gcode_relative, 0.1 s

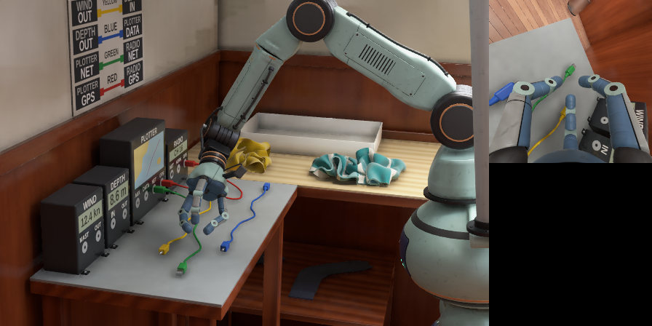R 492 196 894, -5 81 -58, 84 34 41, 30, tips 0 -23 146, 20 12 147, -20 12 147. Base. Camera 15 1644 1487, 24 -93 -29, -97 -26 2

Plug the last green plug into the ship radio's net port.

G91 G1 X1.6 Y13.9 Z-6.1 A0.1 B0.0 C0.5 S30.2
